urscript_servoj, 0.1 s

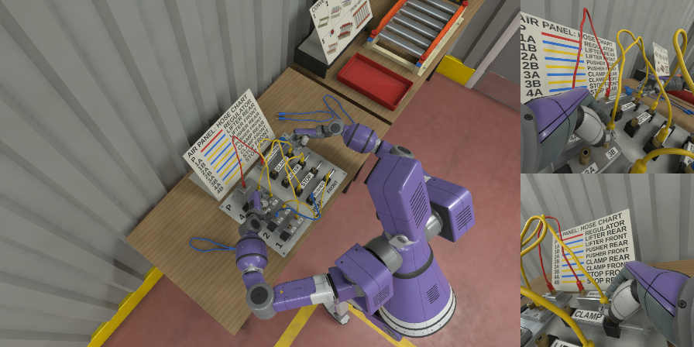R joints 80 27 -48 64 98 -43 4, 658 -40 912, -10 77 -63, 96 24 13, 2, tips 16 35 123, 17 58 125, 7 45 62, -10 43 56. L joints 93 68 -87 99 127 -20 0, 537 178 911, -5 -74 -67, -99 14 -8, 2, tips 16 -36 124, 15 -60 126, 7 -46 62, -10 -44 55. Torso joints 410. Base. Camera 79 538 2370, 35 -24 -90, -61 -79 -2
servoj([1.3926, 0.4749, -0.8297, 1.1227, 1.7106, -0.7499, 0.0628]) # right
rq_move(251) # right
set_thumb([0.016, 0.035, 0.123]) # right
set_index([0.017, 0.058, 0.125]) # right
set_middle([0.007, 0.045, 0.062]) # right
set_ring([-0.010, 0.043, 0.056]) # right
servoj([1.6295, 1.1874, -1.5101, 1.7363, 2.2246, -0.3445, 0.0063]) # left
rq_move(251) # left
set_thumb([0.016, -0.036, 0.124]) # left
set_index([0.015, -0.060, 0.126]) # left
set_middle([0.007, -0.046, 0.062]) # left
set_ring([-0.010, -0.044, 0.055]) # left
set_torso([0.410])
set_base([0.000, 0.000, 0.0000])

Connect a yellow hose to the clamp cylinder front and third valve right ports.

servoj([1.3889, 0.4630, -0.8251, 1.0977, 1.7169, -0.7530, 0.0388]) # right
rq_move(255) # right
set_thumb([0.018, 0.061, 0.112]) # right
set_index([0.021, 0.032, 0.112]) # right
set_ring([-0.010, 0.042, 0.056]) # right
servoj([1.6119, 1.1795, -1.5023, 1.7252, 2.2331, -0.3425, -0.0128]) # left
rq_move(255) # left
set_thumb([0.017, -0.063, 0.113]) # left
set_index([0.021, -0.031, 0.113]) # left
set_middle([0.007, -0.046, 0.063]) # left
set_base([0.000, 0.000, 0.0001])
